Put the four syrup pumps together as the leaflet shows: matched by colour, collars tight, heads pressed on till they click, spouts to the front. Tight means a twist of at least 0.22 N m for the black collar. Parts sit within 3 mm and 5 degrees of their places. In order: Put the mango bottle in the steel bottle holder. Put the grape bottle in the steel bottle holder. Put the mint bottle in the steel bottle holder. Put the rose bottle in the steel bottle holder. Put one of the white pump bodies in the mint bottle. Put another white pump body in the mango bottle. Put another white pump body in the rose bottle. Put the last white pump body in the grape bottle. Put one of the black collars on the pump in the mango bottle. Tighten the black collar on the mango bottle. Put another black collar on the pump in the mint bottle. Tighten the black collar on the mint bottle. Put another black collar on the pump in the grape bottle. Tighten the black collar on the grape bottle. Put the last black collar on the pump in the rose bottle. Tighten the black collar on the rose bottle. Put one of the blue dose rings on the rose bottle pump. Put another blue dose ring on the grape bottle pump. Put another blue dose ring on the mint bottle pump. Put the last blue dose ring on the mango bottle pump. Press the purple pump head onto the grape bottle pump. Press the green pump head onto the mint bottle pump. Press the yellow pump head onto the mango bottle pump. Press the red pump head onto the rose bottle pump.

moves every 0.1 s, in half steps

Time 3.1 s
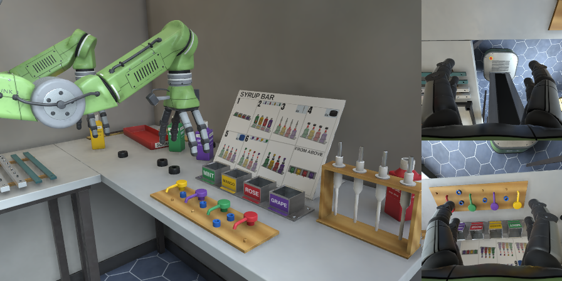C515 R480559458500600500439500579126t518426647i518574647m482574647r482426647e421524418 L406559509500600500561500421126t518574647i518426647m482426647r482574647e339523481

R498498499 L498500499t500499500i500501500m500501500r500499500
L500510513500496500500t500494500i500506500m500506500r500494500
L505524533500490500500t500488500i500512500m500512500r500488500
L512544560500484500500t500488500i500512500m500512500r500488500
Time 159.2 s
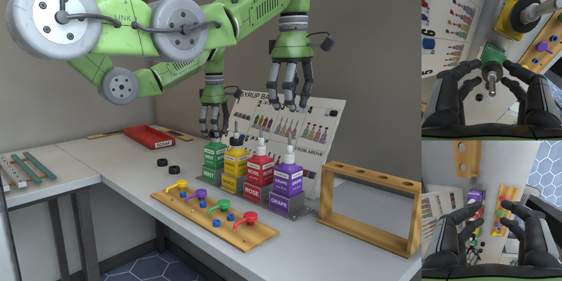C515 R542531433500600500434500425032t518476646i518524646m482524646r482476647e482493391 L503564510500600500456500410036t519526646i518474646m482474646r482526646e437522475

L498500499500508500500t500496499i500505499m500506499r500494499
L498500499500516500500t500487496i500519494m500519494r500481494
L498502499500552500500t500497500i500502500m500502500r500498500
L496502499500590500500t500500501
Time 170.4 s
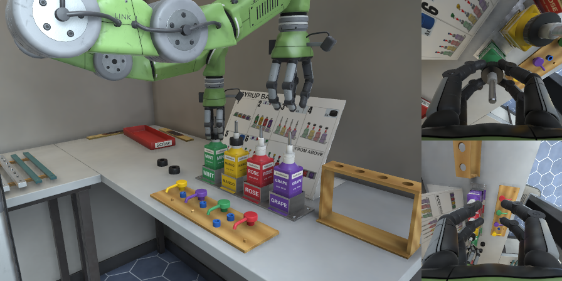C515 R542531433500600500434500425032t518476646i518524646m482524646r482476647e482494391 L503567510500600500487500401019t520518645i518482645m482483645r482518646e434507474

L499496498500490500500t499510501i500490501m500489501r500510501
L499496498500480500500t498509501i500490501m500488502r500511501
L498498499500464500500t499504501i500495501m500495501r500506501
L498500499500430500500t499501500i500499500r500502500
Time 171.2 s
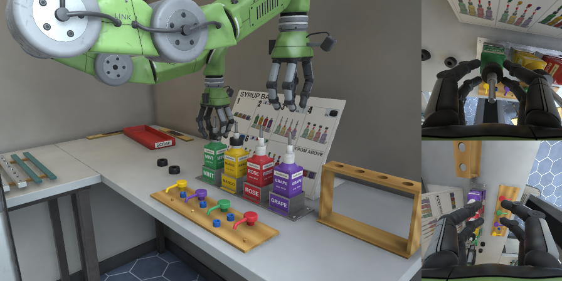C515 R542531433500600500434500425032t518476646i518524646m482524646r482476647e482494391 L503566510500600500580500440037t518527647i518473646m482473647r482527647e435510474

L499498498500384500500
L498498499502384501500
L498498499500386500500
L498498499500386500500
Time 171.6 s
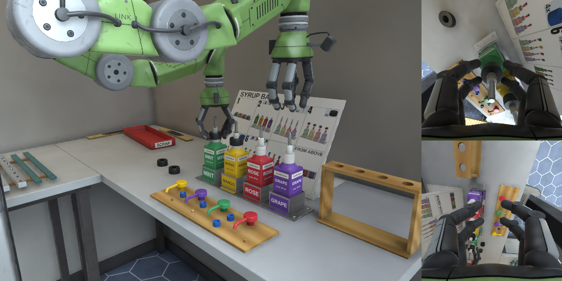C515 R542531433500600500434500425032t518476646i518524646m482524646r482476647e482494391 L502566510500600500597500523037t518527647i518473646m482473647r482527647e435513474

L498498499500384500500
L501498498502384501500
L499498498500384500500
L498498499500386500500
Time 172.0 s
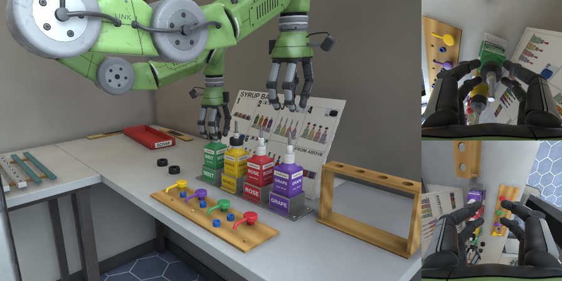C515 R542531433500600500434500425032t518476646i518524646m482524646r482476647e482494391 L503566510500600500544500590037t518527647i518473646m482473647r482527647e435516474

L498498499500392500500
L498498499500432500500
hold
hold
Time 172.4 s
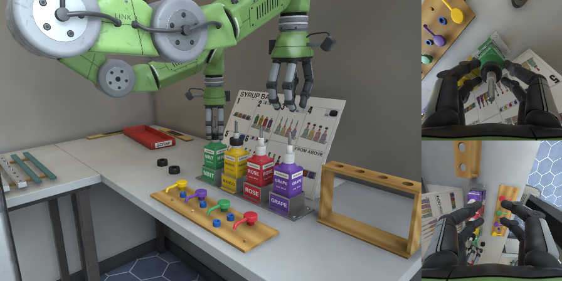C515 R542531433500600500434500425032t518476646i518524646m482524646r482476647e482494391 L503566510500600500505500600037t518527647i518473646m482473647r482527647e435517474

hold
L498498499500504500500t500494500i500505500m500505500r500494500
L498500499500506500500t500490500i500510500r500490500
L498500499500508500500t500495500m500505500r500495500
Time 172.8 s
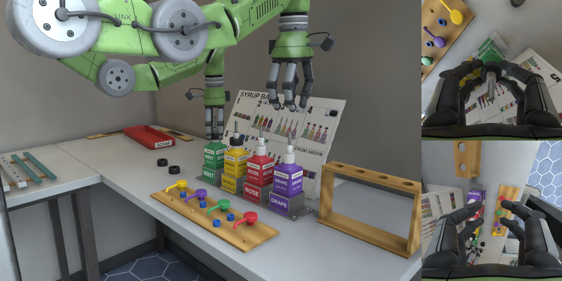C515 R542531433500600500434500425032t518476646i518524646m482524646r482476647e482494391 L503566510500600500508500600025t518520647i518479647m482477647r482521647e435517474

L499500498500514500500t500495500i500505500m500505500r500495500
L499502498500546500500i500500499m500505500r500497500
L498502499500580500500t500496499i500506498m500505498r500494498
L496502499500594500500t500490496i500517494m500515494r500484494
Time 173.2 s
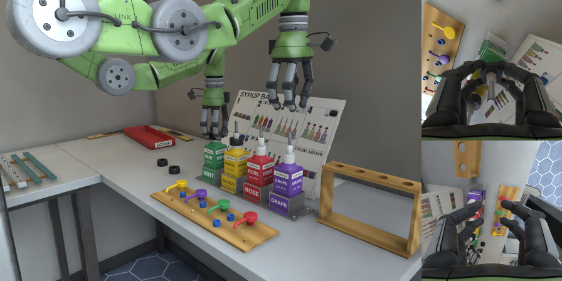C515 R542531433500600500434500425032t518476646i518524646m482524646r482476647e482494391 L503566510500600500549501587020t518517646i518481646m482481646r482518646e435516474

L498502499501596498500t500484493i500526489m500523490r500476489
L498500499501596498500t500483492i500527488m500524489r500475488
L498500499500592500500i500524489m500522490r500476489
L498500499500570500500t499486493i500522490m500519491r500478490
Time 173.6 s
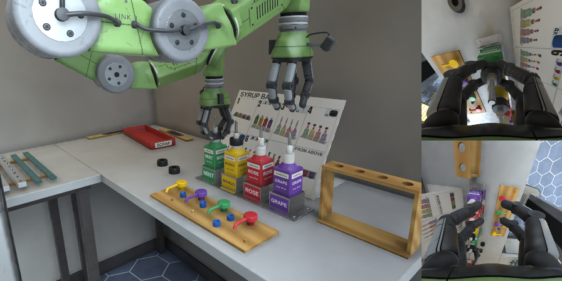C515 R542530433500600500434500425032t518476646i518524646m482524646r482476647e482494391 L503567510500600500593500537015t519515645i518484645m482484645r482516646e435515474

L498498499500546500500t499487494i500520491m500518492r500479491
L498498499500534500500t499488495i500520492m500517493r500480492
L498498499501532498500t499487495
L499498498501532498500i500521491m500518492r500479491
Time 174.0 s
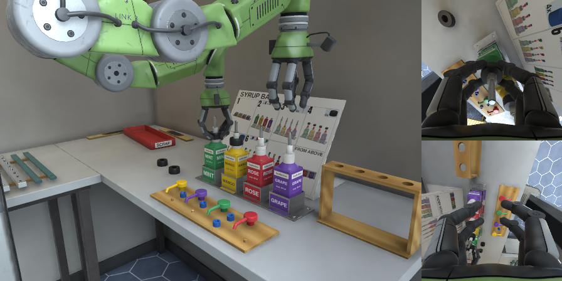C515 R542531433500600500434500425032t518476646i518524646m482524646r482476647e482494391 L503567510500600500599500510015t519516646i518484646m482484645r482516646e435514474

L498498499500530500500
L498498499500524500500i500520491m500517493r500480491
L498498499500518500500
L498498499500516500500t499488495i500519492m500516494r500481492
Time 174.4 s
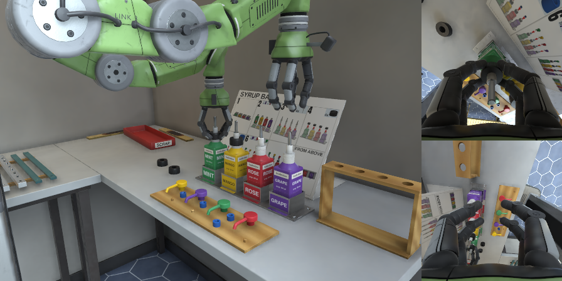C515 R542531433500600500434500425032t518476646i518524646m482524646r482476647e482494391 L503567510500600500600500493015t519516646i518484645m482484645r482516646e435513474

L498498499500516500500
L498498499500516500500
L498500499500514500500
L499500498500514500500i500518492
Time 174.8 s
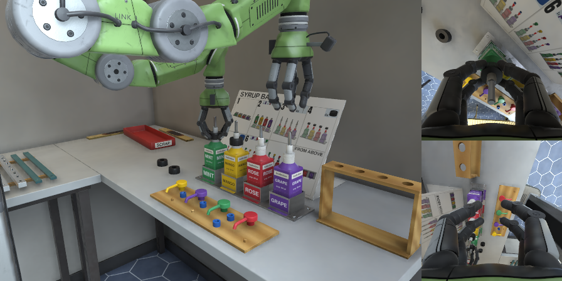C515 R542530433500600500434500425032t518476646i518524646m482524646r482476647e482494391 L503567510500600500598500482015t519516646i518484646m482483645r482516646e435513474

L499498498500516500500
L498498499500516500500
L498498499501514498500
L498498499501514498500
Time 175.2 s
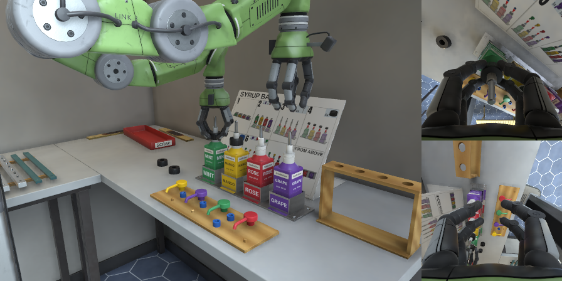C515 R542531433500600500434500425032t518476646i518524646m482524646r482476647e482494391 L503567510500600500596500471015t519516646i518484645m482483645r482516646e435512474

L498498499500518500500
L498498499500530500500
L498498499500540500500
L498498499500544500500
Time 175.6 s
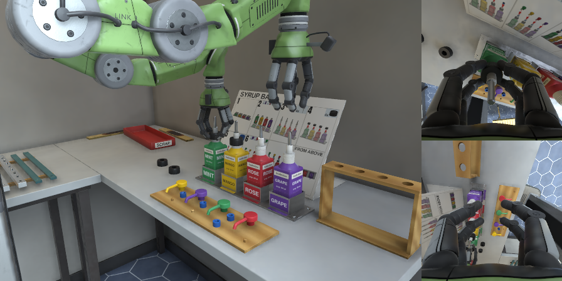C515 R542531433500600500434500425032t518476646i518524646m482524646r482476647e482494391 L503567510500600500586500449015t519516646i518484646m482483645r482516646e435512474

L498498499500546500500
L499498498500546500500
L499498498500544500500
L498498499500534500500
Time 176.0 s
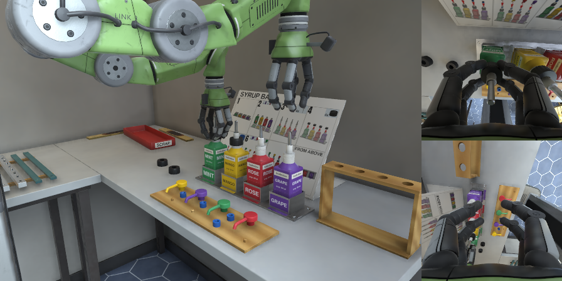C515 R542531433500600500434500425032t518476646i518524646m482524646r482476647e482494391 L503567510500600500564500423015t519515645i518484646m482484645r482517646e435511474

L498498499500522500500
L498498499500516500500t499489495i501519492m501515494r501482492
L498498499500516500500
L498498499500496500500
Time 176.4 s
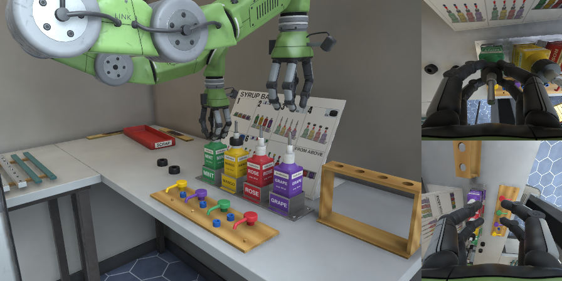C515 R542531433500600500434500425032t518476646i518524646m482524646r482476647e482494391 L503567510499600500556500417015t519515645i518484646m482484645r482517646e435510474

hold
Li501518493m501514495r501482493
hold
Li501518493m501514494r501482493
L499498498500498500500t499494498i501510497m501508497r501490497
L498500499500494500500t500499500i500501500m500501500r500499500
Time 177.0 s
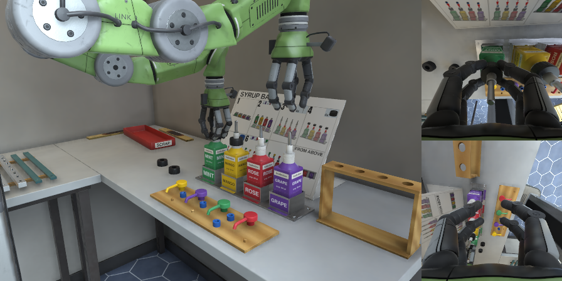C515 R542531433500600500434500425032t518476646i518524646m482524646r482476647e482494391 L503567510499600500560500420016t519516645i518484646m482483646r482516646e435510474

L498500499500494500500t500501500i500499500m500499500r500501500
Lt500501500i500499500m500499500r500501500
Lt500502500i500498500m500498500r500502500
Lt500502500i500497500m500498500r500502500
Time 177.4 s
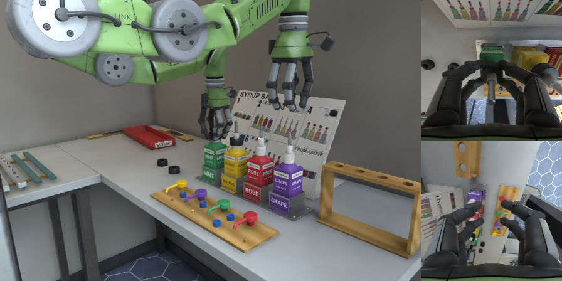C515 R542531433500600500434500425032t518476646i518524646m482524646r482476647e482494391 L503567510499600500563500422021t519518646i518481646m482481646r482519646e435510474

Lt500508500i500492500m500493500r500507500
Lt499509500i500492500m500492500r500508500
Li500494500m500494500r500507500
Lt499502500r500503500
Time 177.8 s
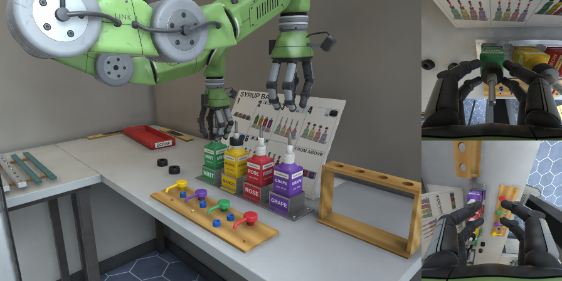C515 R542531433500600500434500425032t518476646i518524646m482524646r482476647e482494391 L503567510499600500563500422037t518527646i518474646m482474646r482527646e435510474

R502498486500504500500 L498486499t500504500i500495500m500495500r500505500
R513498462500510500500 L498462499t500504500m500495500
R525498435500520500500 L497436497500496500500r500504500
R538500407500528500500 L497418497500492500500i500498500
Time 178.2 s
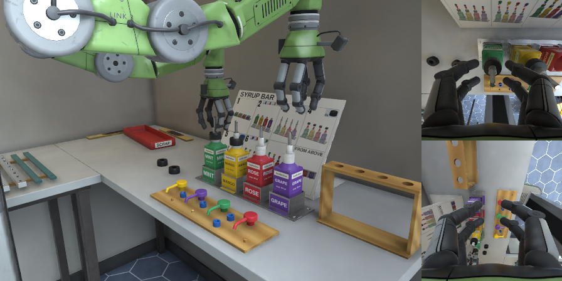C515 R546530423500600500426500432032t518476646i518524646m482524646r482476647e482494389 L502557510500600500564500423045t518531646i518470646m482469646r482531646e435508474

R545500388500532500500 L489418501500476500500
R546500384498534499500 L472438509500448500500
R543498398498532499500 L455464518499428502500
R531498422498524499500 L440490526499420502500
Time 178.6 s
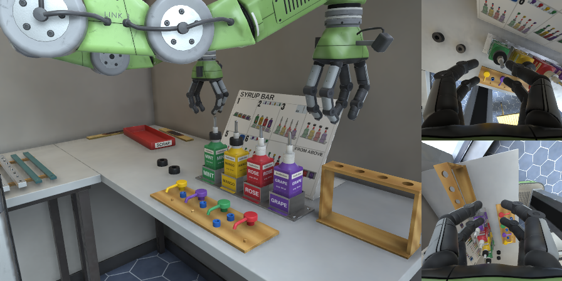C515 R556531399499600501412500452032t518476646i518524646m482524646r482476647e485493382 L496546513500600500589500455046t518531646i518469646m482469646r482531646e432504474

R518498451498514499500 L435512531500416500500
R506498479 L437530529500416500500
R499498496499502498500 L445540525499418502500
L453548524499418502500
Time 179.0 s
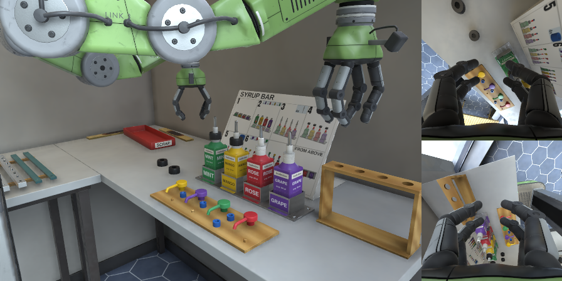C515 R558530395500600500410500456032t518476646i518524646m482524646r482476647e487493380 L483553519500600500599500516046t518531646i518469646m482469646r482531646e425510474

L458552521499418502500
L461554520502416501500
L463556520502416501500
L465558519500418500500
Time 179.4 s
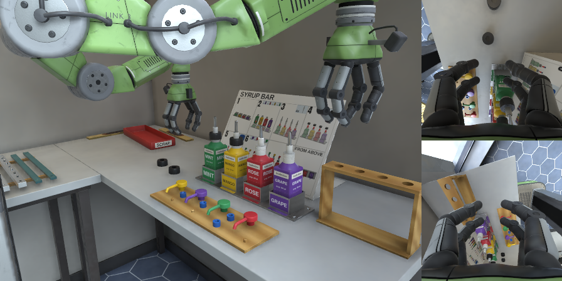C515 R558531395500600500410500456032t518476646i518524646m482524646r482476647e487494380 L475565524500600500570500571046t518531646i518469646m482469646r482531646e420519473

L465556519500418500500
L465556519502418501500
L470556518502418501500
L472558517500418500500
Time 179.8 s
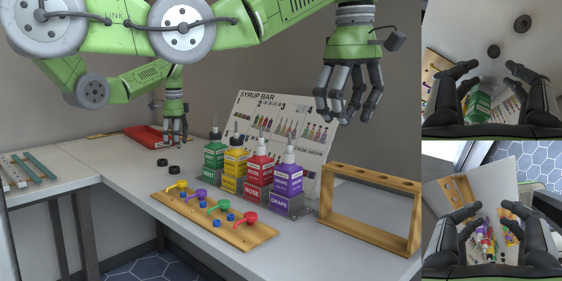C515 R558531395500600500410500456032t518476646i518524646m482524646r482476647e486494380 L469578528500600500516500599046t518531646i518469646m482469646r482531646e417525472

L477554514501426498500
L485548508502442499500
L491540502502460501500
L496528501
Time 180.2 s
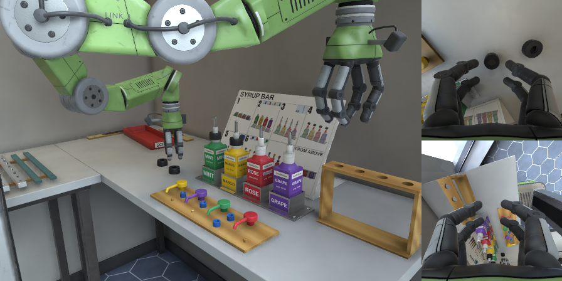C515 R558531395500600500410500456032t518476646i518524646m482524646r482476647e487494380 L466588530500600500477500597046t518531646i518469646m482469646r482531646e416528471

L496516499
L498508499
L499504498
hold
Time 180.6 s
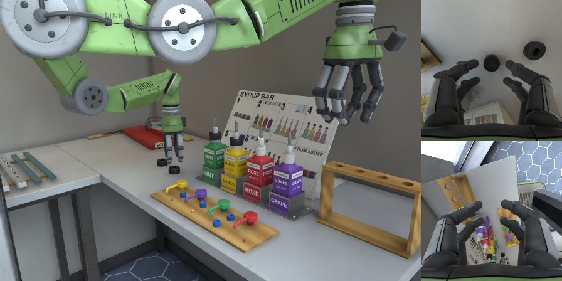C515 R558531395500600500410500456032t518476646i518524646m482524646r482476647e487494380 L466590530500600500477500597046t518531646i518469646m482469646r482531646e416528471

hold
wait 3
R496498501
hold
hold
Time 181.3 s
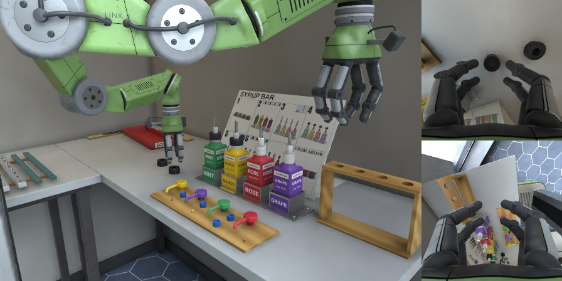C515 R558530395500600500410500456032t518476646i518524646m482524646r482476647e486494380 L466590530500600500477500597046t518531646i518469646m482469646r482531646e416528471

hold
L498520499500498500500
L498542499
L498548499
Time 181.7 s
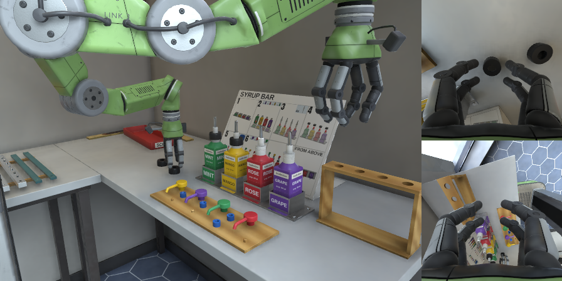C515 R558530395500600500410500456032t518476646i518524646m482524646r482476647e486494380 L466596530500600500477500597046t518531646i518469646m482469646r482531646e416529471

L498540499
L498524499
hold
hold
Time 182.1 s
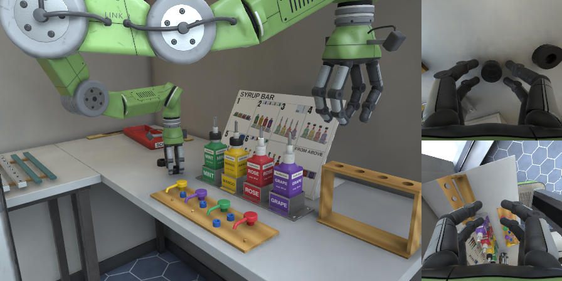C515 R558530396500600500410500456032t518476646i518524646m482524646r482476647e486494380 L466601530500600500477500597046t518531646i518469646m482469646r482531646e416529472

hold
Lt500495500i500505500m500505500r500495500
L498500499t500490500i500510500m500510500r500489500
L498502499t500489500i500511500m500511500r500488500
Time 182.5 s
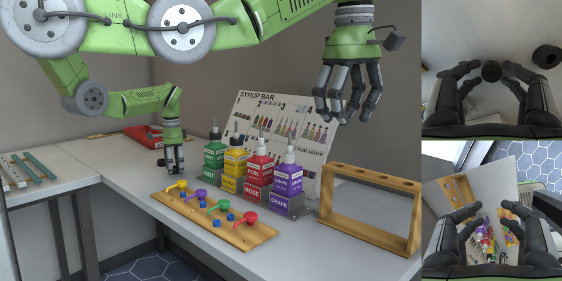C515 R558530395500600500410500456032t518476646i518524646m482524646r482476647e486494380 L466601530500600500477500597034t518525646i518475646m482475646r482525646e416529472

L498502499t500490500i500511500m500511500r500489500
L498502499t500494498i500510497m500510497r500490497
L499498498t500500501i500501500m500501500r500499500
L502482494500498500500t500495498i500508497m500508497r500491497
